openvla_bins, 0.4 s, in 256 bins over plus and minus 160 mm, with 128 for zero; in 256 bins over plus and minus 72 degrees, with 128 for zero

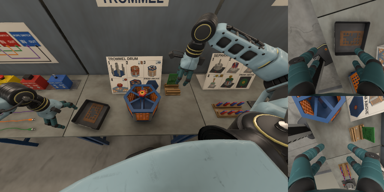R 192 -94 491, 0 55 83, 28 -80 53, 55, tips 19 -36 131, 19 36 131, -19 36 131, -19 -36 131. L -410 105 505, 1 50 86, 25 -84 48, 90, tips 19 53 131, 19 -53 131, -19 -53 131, -19 53 131. Base. Camera 695, 0 -55 -83

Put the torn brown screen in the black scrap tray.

128 128 128 128 128 128 126 128 128 128 128 128 128 128 128 128 128 128 128 129 125 116 125 127 129 205 128 128 128 128 128 128 128 128 128 128 128 128 128 128 128
